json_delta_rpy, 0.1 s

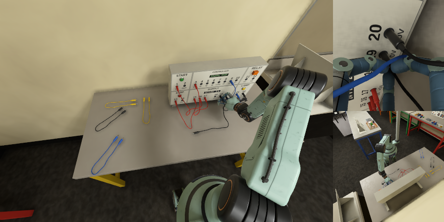R 585 -295 65, 88 14 -45, -47 26 -84, 6, tips 0 -8 131, 10 7 130, -11 7 130. Base. Head -9 54. Camera 40 199 762, 58 -9 -81, -15 -99 0

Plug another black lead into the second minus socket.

{"arm": {"position": {"x": -0.9, "y": 0.7, "z": 0.4}, "grip": 0.03, "thumb": {"thumb_x": 0.0, "thumb_y": -2.0, "thumb_z": 0.0}, "index": {"index_x": 1.1, "index_y": 0.2, "index_z": 1.1}, "middle": {"middle_x": -1.3, "middle_y": 0.0, "middle_z": 0.6}}}
